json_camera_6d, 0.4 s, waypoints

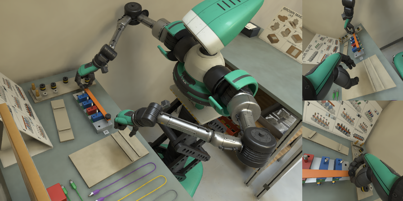R -328 -73 1274, -16 72 67, -98 -1 -22, 15, tips 5 32 123, 24 59 124, 4 65 126, -10 41 57, -22 41 52. L -96 118 1011, -18 71 68, 71 57 -41, 34, tips 15 -23 124, 23 -71 125, 6 -71 125, -10 -40 66, -21 -39 60. Base. Camera 1801, 16 -71 -68
{"right": {"position": [-0.328, -0.073, 1.274], "rotation": [0.147, 0.694, -0.705, -0.976, -0.015, -0.218], "gripper": 0.015, "thumb": [0.005, 0.032, 0.123], "index": [0.024, 0.059, 0.124], "middle": [0.004, 0.065, 0.126], "ring": [-0.010, 0.041, 0.057], "little": [-0.022, 0.041, 0.052]}, "left": {"position": [-0.096, 0.118, 1.011], "rotation": [0.679, -0.412, 0.608, 0.712, 0.572, -0.408], "gripper": 0.034, "thumb": [0.015, -0.023, 0.124], "index": [0.023, -0.071, 0.125], "middle": [0.006, -0.071, 0.125], "ring": [-0.010, -0.040, 0.066], "little": [-0.021, -0.039, 0.060]}, "base": [0.000, 0.000, 0.000]}

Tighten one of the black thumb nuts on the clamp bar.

{"right": {"position": [-0.330, -0.074, 1.273], "rotation": [-0.435, 0.556, -0.708, -0.885, -0.410, 0.221], "gripper": 0.001, "thumb": [0.024, 0.058, 0.114], "index": [0.021, 0.050, 0.121], "middle": [0.005, 0.048, 0.119], "ring": [-0.010, 0.042, 0.056], "little": [-0.021, 0.041, 0.052]}, "left": {"position": [-0.096, 0.118, 1.011], "rotation": [0.668, -0.422, 0.613, 0.723, 0.563, -0.401], "gripper": 0.034, "thumb": [0.015, -0.022, 0.124], "index": [0.023, -0.071, 0.125], "middle": [0.006, -0.071, 0.125], "ring": [-0.010, -0.040, 0.066], "little": [-0.021, -0.039, 0.058]}, "base": [0.000, 0.000, 0.000]}
